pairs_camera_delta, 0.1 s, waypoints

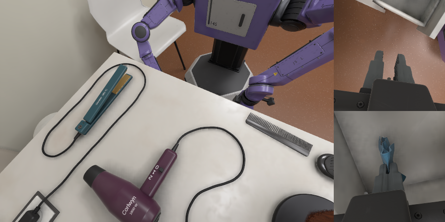R 7 -11 1132, 8 50 86, -53 75 -39, 3. L 315 17 751, -9 51 86, 30 -81 51, 21. Camera 1241, -12 -44 -89

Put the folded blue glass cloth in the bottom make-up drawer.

R: position x=-5 y=+19 z=+12 rotation rx=-0.4 ry=-0.2 rz=+0.1 grip=+1 | L: position x=+0 y=+0 z=+0 rotation rx=+0.1 ry=-0.1 rz=+0.4
